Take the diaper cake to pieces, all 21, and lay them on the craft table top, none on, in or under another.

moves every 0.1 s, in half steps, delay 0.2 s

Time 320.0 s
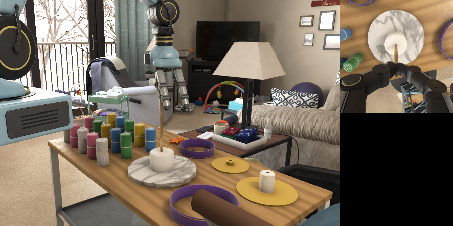C514 R499548508502600501535500406000t500490674i530610669m500506676r470610668e431391473

R495490496t500479509i500507496m500512506r500506496
R498478499t500438509i500514490m500558509r500513491
R498462499t500424503m500575505r500517488
R507452497t500439496i500510492m500569496
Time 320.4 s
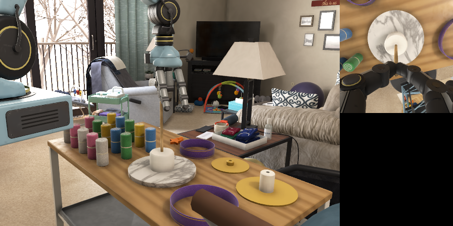C514 R499547508502600501535500406000t500488675i530606671m500506677r470603673e431390472

R517446493t500465492i500510492m500540492r500506495
R531446481t500480493i500507494m500517494r500506495
R553448461r500506495
R570452444
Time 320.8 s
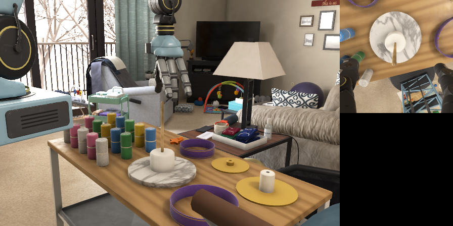C514 R500538507501600501535500406144t500417680i530621660m500584681r470619662e428387467

R577456435t500499499
R579456436t500501500m500501500
R578456436
R579456439
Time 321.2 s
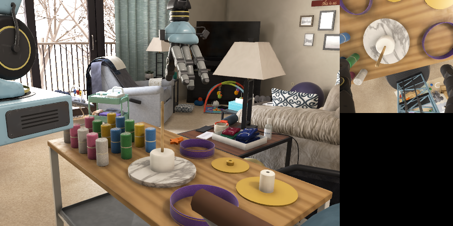C514 R512528498501600501535501406152t500406676i530624657m500590678r470624658e430386461

R578458440
R576458439
R576458436
R578458433
